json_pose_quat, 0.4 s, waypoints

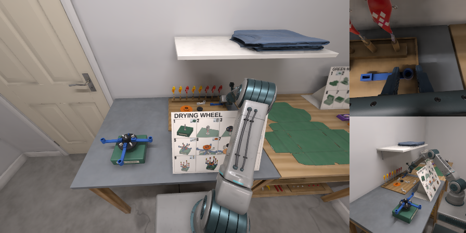R 752 -260 34, 65 1 -76, 3 -100 1, 30. Base. Camera 6 146 615, 72 -4 -69, -5 -100 0
{"arm": {"position": [0.752, -0.260, 0.034], "rotation": [0.001, 0.939, 0.015, 0.344], "gripper": 0.030}, "base": [0.000, 0.000, 0.000]}

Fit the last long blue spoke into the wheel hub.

{"arm": {"rotation": [0.000, 0.939, 0.017, 0.344], "gripper": 0.010}}
